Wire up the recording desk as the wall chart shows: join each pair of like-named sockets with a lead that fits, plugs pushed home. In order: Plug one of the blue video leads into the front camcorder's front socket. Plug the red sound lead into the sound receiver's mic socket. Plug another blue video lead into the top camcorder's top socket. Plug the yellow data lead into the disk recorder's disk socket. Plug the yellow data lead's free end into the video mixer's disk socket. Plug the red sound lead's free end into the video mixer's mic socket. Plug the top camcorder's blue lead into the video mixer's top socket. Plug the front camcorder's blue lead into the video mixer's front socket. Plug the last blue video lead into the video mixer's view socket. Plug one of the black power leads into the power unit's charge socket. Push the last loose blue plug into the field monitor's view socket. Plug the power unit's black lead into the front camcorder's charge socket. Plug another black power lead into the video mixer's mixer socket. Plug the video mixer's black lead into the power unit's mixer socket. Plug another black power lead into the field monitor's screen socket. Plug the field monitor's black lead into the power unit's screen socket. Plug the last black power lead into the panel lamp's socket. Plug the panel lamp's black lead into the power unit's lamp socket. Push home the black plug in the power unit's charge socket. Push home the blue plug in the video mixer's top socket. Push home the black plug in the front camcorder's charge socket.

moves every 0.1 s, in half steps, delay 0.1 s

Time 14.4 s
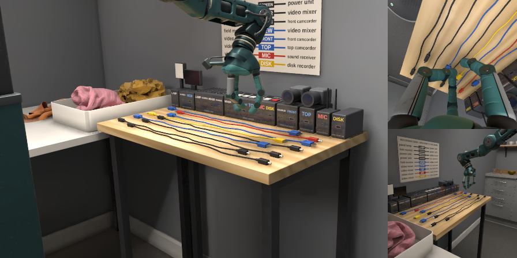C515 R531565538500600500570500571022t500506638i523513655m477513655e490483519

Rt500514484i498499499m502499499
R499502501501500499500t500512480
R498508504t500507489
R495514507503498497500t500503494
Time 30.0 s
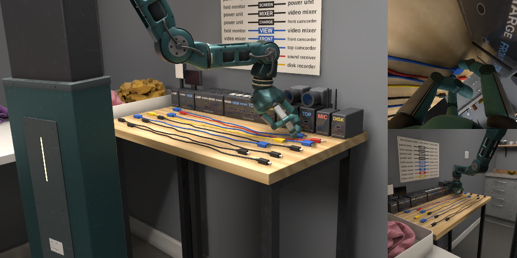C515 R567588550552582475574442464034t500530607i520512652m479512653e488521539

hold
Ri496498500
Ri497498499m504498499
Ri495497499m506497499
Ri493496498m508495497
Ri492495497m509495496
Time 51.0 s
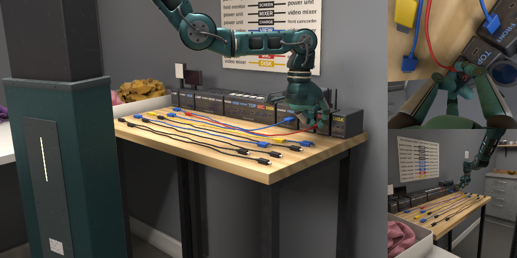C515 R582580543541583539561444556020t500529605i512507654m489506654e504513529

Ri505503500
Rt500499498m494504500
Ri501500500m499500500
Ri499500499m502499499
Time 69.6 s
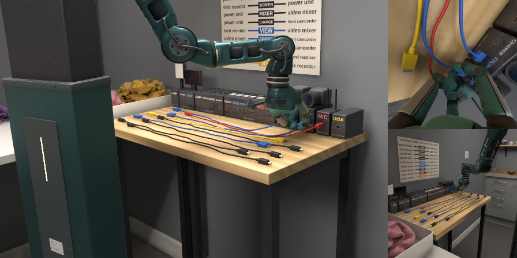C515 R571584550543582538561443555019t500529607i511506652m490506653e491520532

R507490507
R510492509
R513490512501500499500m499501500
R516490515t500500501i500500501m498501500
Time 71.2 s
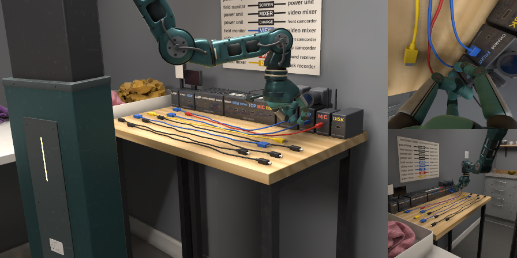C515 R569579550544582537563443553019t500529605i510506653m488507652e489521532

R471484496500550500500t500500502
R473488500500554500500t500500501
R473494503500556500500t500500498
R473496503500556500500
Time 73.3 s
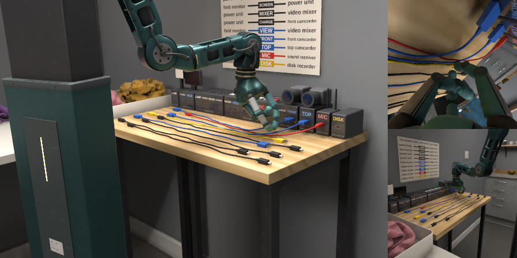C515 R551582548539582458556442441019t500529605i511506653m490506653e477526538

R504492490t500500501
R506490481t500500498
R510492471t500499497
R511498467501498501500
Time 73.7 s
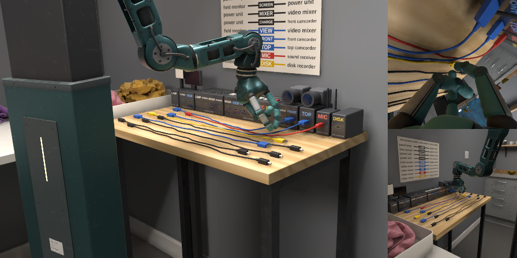C515 R552581546539582458556442441019t500529606i511506653m490506653e477526537

R508506475t500500499
R503510487500500500500
R501508496t500500501
hold
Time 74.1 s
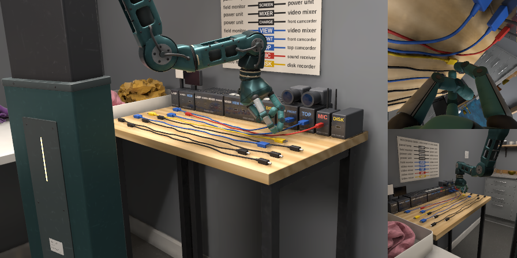C515 R553582541539582459557443441019t500529604i511506653m490506653e477526535

Rt500500502
Rt500501502
Ri507504499m493504499
Rt500500498
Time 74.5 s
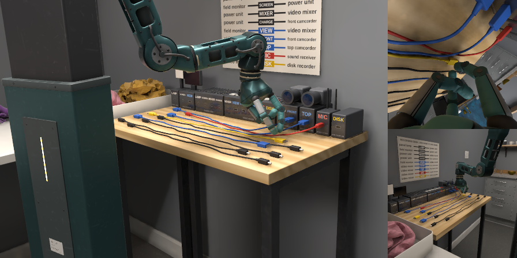C515 R553582541539582459557443441019t500529606i511506653m490506653e477526535

Ri507504500m492504500
hold
hold
hold
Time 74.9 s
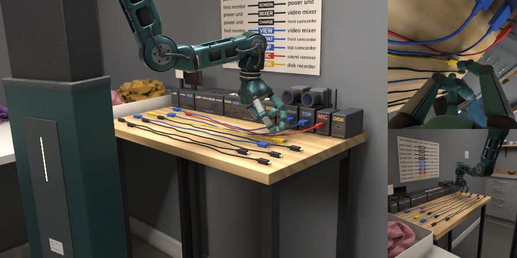C515 R553582541539582459557443441030t500529604i518511652m482510652e477526535

Rt500500501
hold
Rt500500502
Rt500500502
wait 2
R500512500
R499526499
R499528499
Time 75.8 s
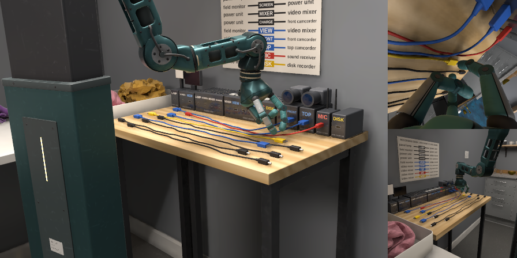C515 R553583541539582459557443441031t500529606i519511652m482511653e477526535

R499524501
R500516503
R503508503
R503502503
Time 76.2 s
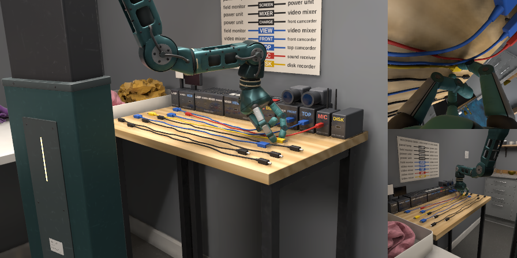C515 R553588541539582459557443441031t500529606i519511652m482511653e477526536

R502500504
hold
hold
hold
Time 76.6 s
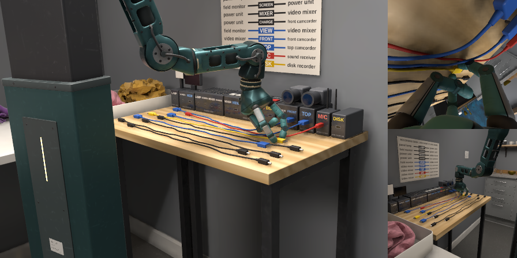C515 R554588542539582459557443441031t500529606i519511652m482511653e478525536

Ri495497500m505497500
hold
Rm507496499
Ri495497499m509495498
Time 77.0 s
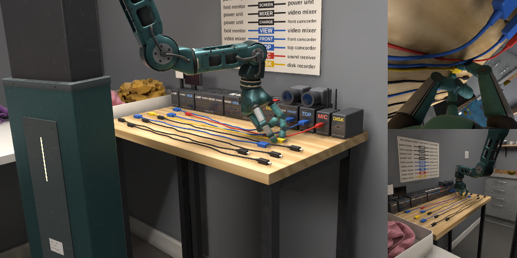C515 R554588542539582459557443441028t500529606i516509653m483510653e478525536

Ri494497499m511494497
Ri493496498m512493496
Ri492496497m512493494
Ri492495495
Rm510494494
Rm509495495
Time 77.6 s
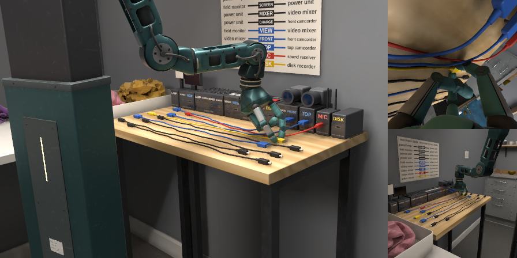C515 R553588542539582458557443441025t500529606i515508654m486508654e478525536

Ri492495495m508495495
Ri492495495
R500500500i492495495m508495495
R500484500500498500500m509495494
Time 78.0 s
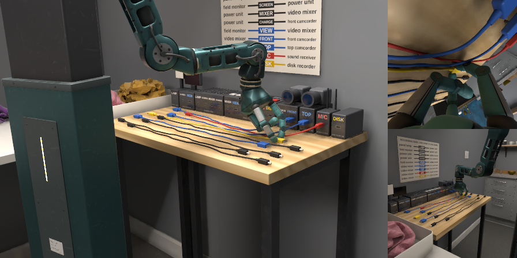C515 R554588542539582458557443441025t500529606i514508652m485509653e478525536

R499468499500494500500
R502458494500482500500
R509458490500468500500
R522466482501456501500
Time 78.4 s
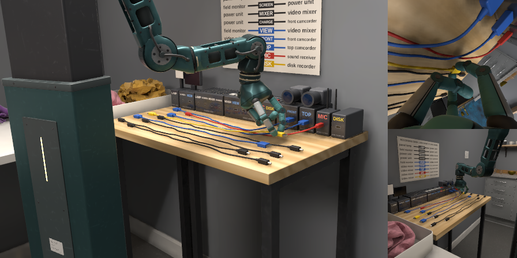C515 R554582541542582461560443444025t500529606i514508652m485509652e477526535

R532476475501448501500
R538484472500444500500
R538492472500444500500
R537496474500446500500
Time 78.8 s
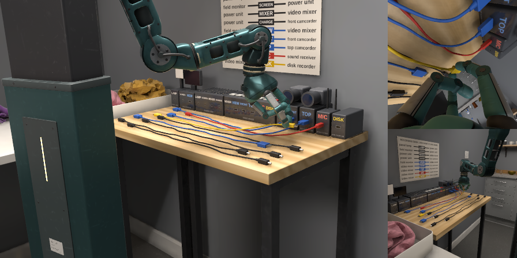C515 R559577538552583477575444465025t500529606i514508652m485508652e478526532

R538496475500446500500
R538496475500444500500
R539500473500444500500
R542502473500446500500
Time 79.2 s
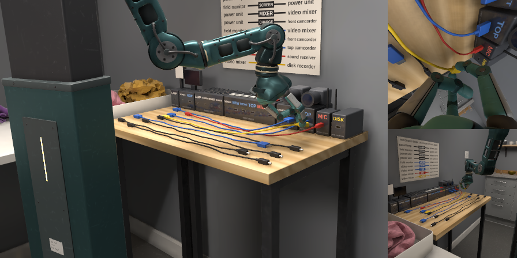C515 R568576532556583502583444501025t500529606i514508652m485508652e484523529

R544504475499446501500
R543506479499448501500
R544508486500450500500
R541510499500458500500
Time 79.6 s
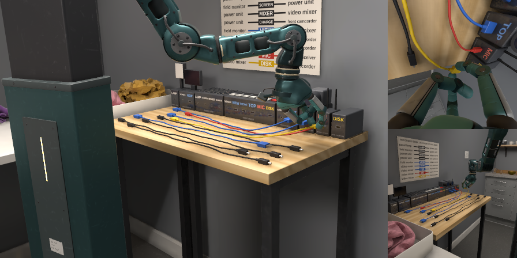C515 R577577527550583524576444533025t500529606i514508652m485508652e496518525

R535512509499466501500
R528512517499476501500
R521510519500488500500
R515504516500496500500
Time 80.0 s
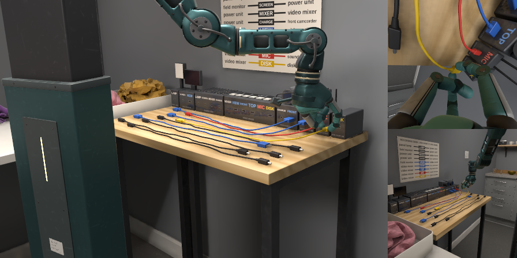C515 R585580529542583536565445552025t500529606i514508652m485508652e507510523

R511500512
hold
hold
hold
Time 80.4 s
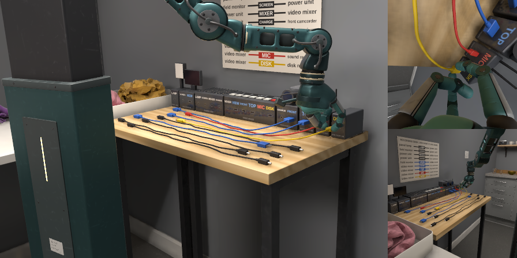C515 R587580532541583537564445553025t500529606i514508652m485508652e511507524

R504504498508494499500
R508508499517488499500
R510506501514492499500
R509504505
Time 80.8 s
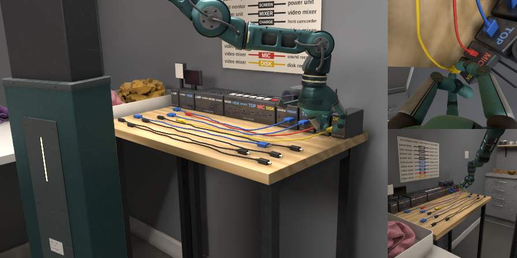C515 R588581532540581544562441552025t500529606i514508652m486508651e513504522

R505500507
hold
R499500501
hold
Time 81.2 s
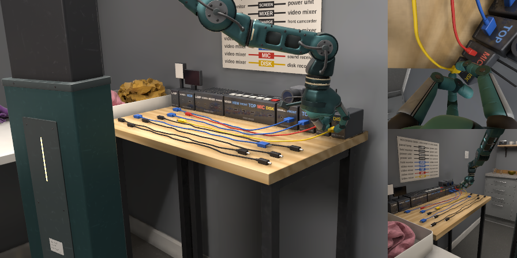C515 R589581533539580546561440551025t500529606i514508652m486508651e516502522

hold
R503498500497500500500
R504498504
R506498505497500500500
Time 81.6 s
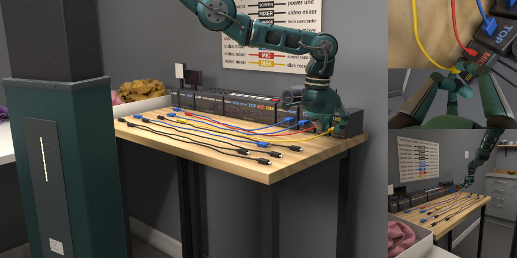C515 R589581533539580545561440552024t500529606i514508652m486508651e516501522

R506498505
R506498505
R506500505
hold
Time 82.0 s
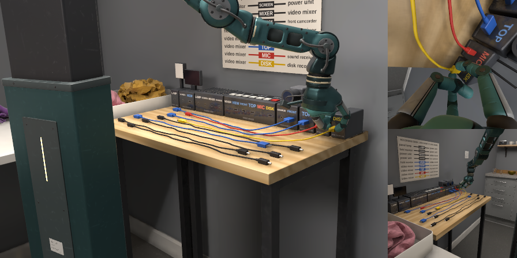C515 R590581534539581544562441553024t500529606i514508652m486508651e518500522

hold
Ri506504500m494504500
Ri507504499m493504499
Ri507504499m493504499
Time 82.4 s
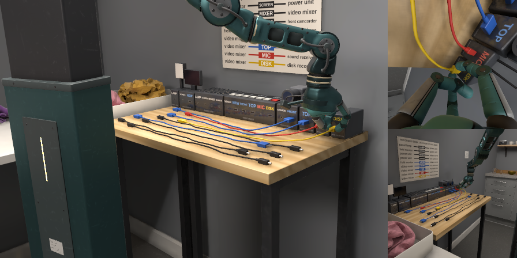C515 R590581534539581544562441553024t500529606i514508652m486508651e518499523

R501500501i505503500m495503500
Ri501500501m500500501
Ri498499501m502499502
Ri497498501
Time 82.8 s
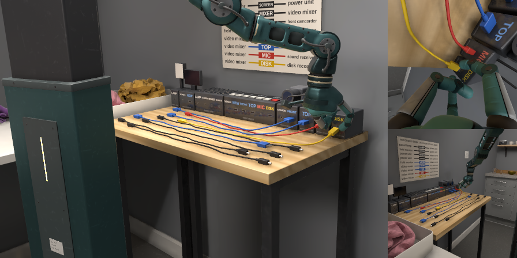C515 R591581534539581544561441553035t500529606i521512651m479512650e519498523

hold
hold
hold
R488506495496502499500
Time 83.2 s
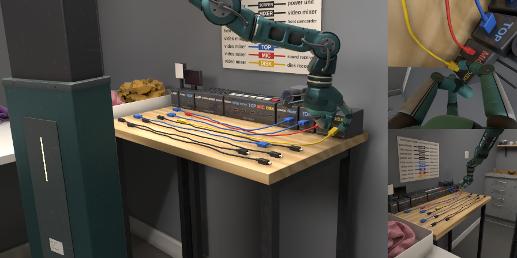C515 R591581534539581544561441553032t500529606i519511652m481511652e519498523

R480514490493502496500
R477522490491502495500
R484524494493504496500
R491518498
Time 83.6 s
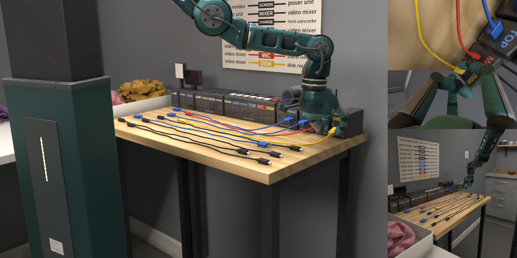C515 R588584532541582540561442554032t500529606i519511652m481511652e512505523

R499508499499500499500
hold
hold
Ri493496501m507496501
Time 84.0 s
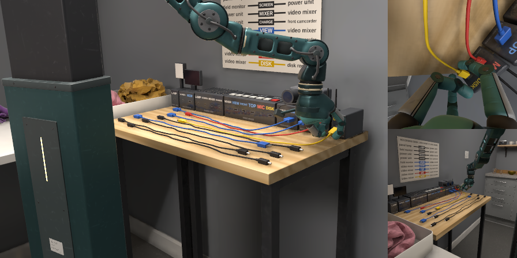C515 R587586532542582539561443555032t500529606i519511652m481511652e511507524

hold
Ri493496500m508496500
hold
hold
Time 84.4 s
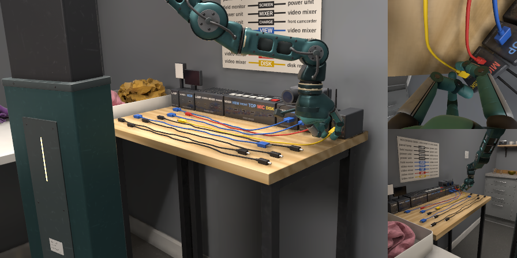C515 R587586532543582539561443555022t500529606i513507653m487508653e511507524

hold
hold
hold
Rt500500498
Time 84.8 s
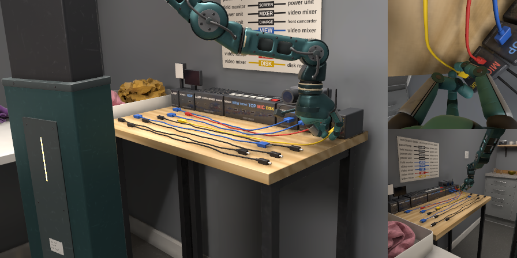C515 R587586532543582539561443555019t500529606i511506653m489506653e511507524

Rt500500497
hold
Rt500500499
Rt500500501
R501498499
R505498497t500500502
R508498499t500500502
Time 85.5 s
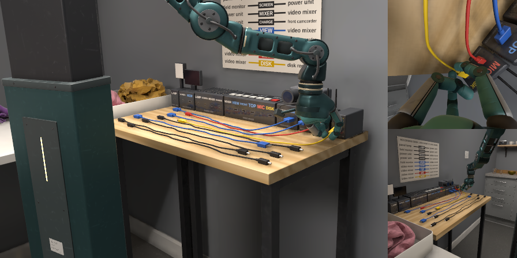C515 R587586532543582539561443555019t500529604i511506653m489506653e511507524

R509498505
R505490507
R503482505t500500498i499499500
R506482505t500500497i498499499
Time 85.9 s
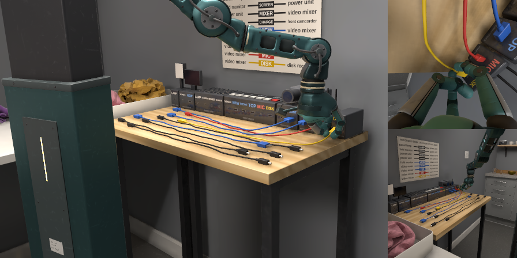C515 R588585532542582538561443555019t500529606i511506653m490506652e513505524

R509486508
R513486512i498499499
R518486513m498501501
R518490513t500500501i499499500m497502502
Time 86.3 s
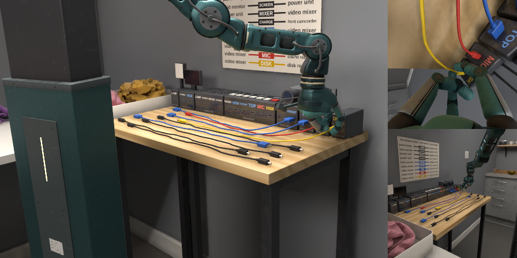C515 R588582532542582538562443555018t500529603i510506652m491505652e512505524

R516494512
R512496511
hold
hold
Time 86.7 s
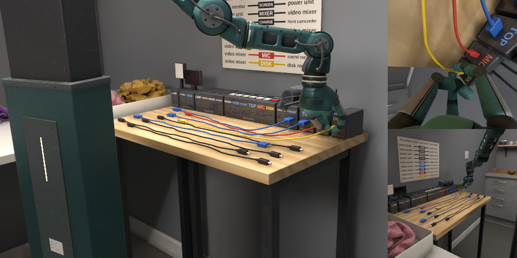C515 R589582533542583538562443555017t500529604i509505652m490506652e513504525

hold
R503498503
R493496496
R479484487i501501500m499500500
R462470482500496500500
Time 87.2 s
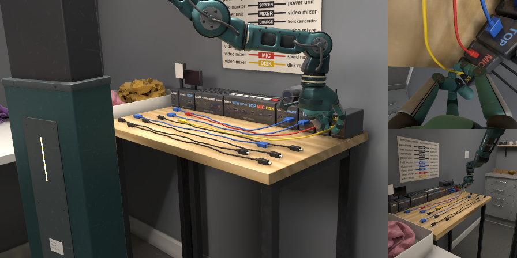C515 R589582533542582538561443555019t500529604i510506652m489507653e511506524

R437466505500486500500m502499498
R414474536500476500500t500500501m501499499
R399486563500466500500t500500502
R396492579500462500500
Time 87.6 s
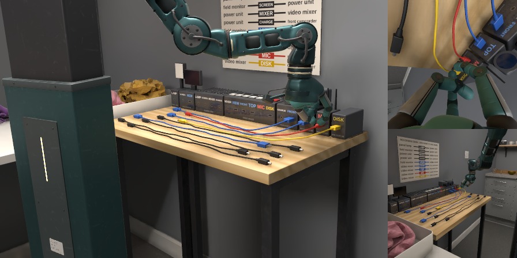C515 R577575534539582542556443560019t500529604i510506652m490506652e498516525

R396498584501458501500
R396502584501454501500t500500498m500500501
R394502580501450501500t500499497
R394500580501448501500
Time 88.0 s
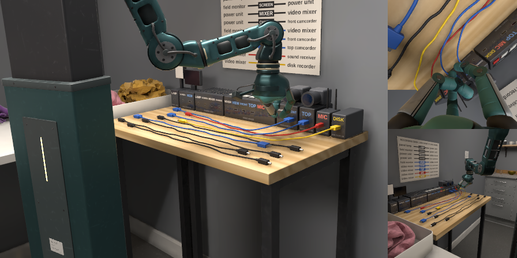C515 R554574551525582551535443574019t500529606i511506652m490506652e481525530

R397498583501448501500
R402498584500448500500
R402500581500448500500t500501501
R400500580501450501500
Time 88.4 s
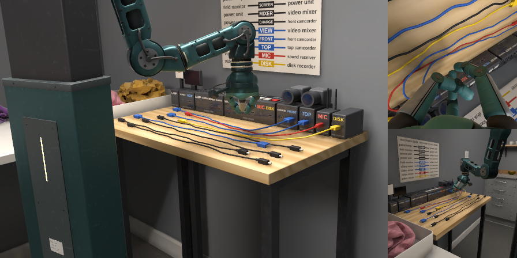C515 R532574569504582556506443582018t500528603i511506652m489506653e468528533

R400502583501450501500t500501502
R399504587503452500500t500500502
R401502588503454500500
R403498585501458501500t500499498
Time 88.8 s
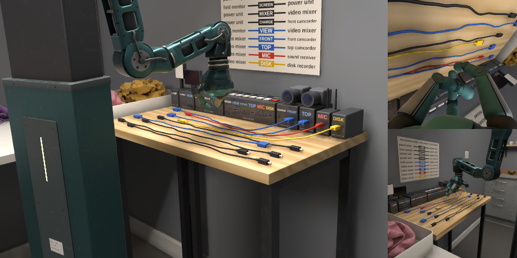C515 R510575587484583554476443579019t500529605i511506652m489506653e461529534

R406502582501462501500
R411508579501466501500
R426516565501474501500
R445524550501482501500
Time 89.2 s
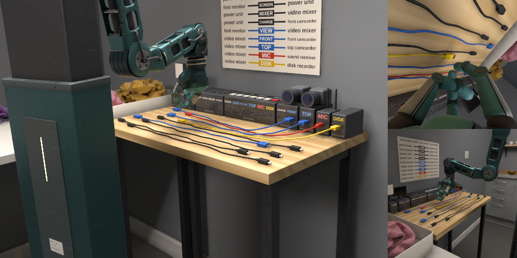C515 R489575604469582547454443569018t500528603i511506652m489506653e459529537

R469530532501490501500t500501501
R488530513501494501500
R499520501t500501502
R501508499t500500502
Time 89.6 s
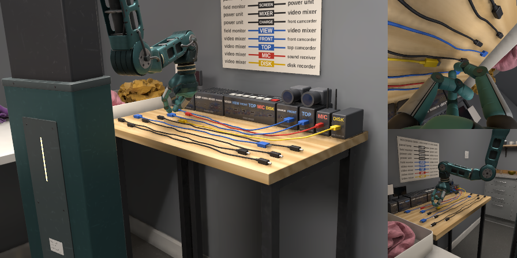C515 R481581611464582544448443564019t500529604i511506652m489506653e459529540

hold
Rt500499498
Ri508505500m493504499
hold
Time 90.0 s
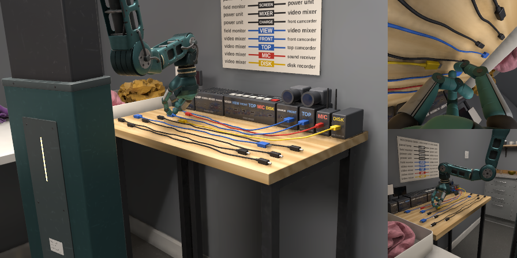C515 R481582611464582544448443563019t500529605i511506652m489506653e459529540

Rm493504500
hold
Rt500501501
hold
Rt500501502
Rt500500502
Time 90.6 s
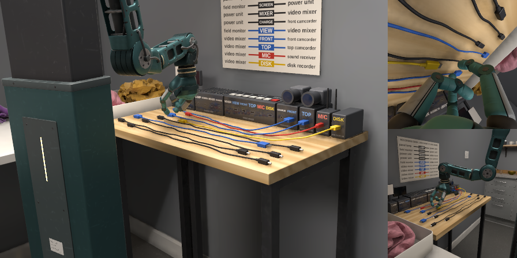C515 R481582611464582544448443563031t500529606i519511652m482510653e459529540

hold
Rt500500501
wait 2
R501514499
R502526494500498500500
R502528494
R504522498
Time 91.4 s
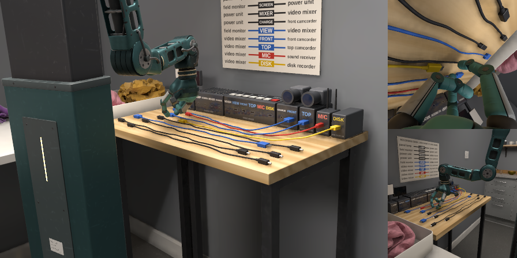C515 R481584611464582544448443563031t500529607i519511652m482510653e459529539

R513514509
R522508517
R519504514
R510500504
